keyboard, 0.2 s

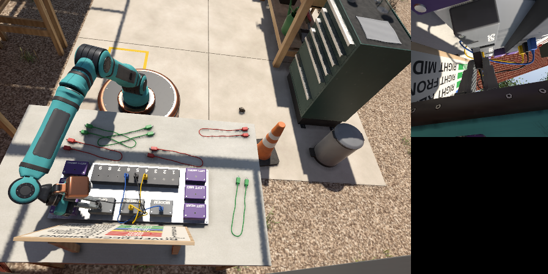R -273 956 264, 85 53 0, 1 0 100, 13. Camera 1889, 12 85 52, 99 -14 0

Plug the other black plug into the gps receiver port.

> d1 x13
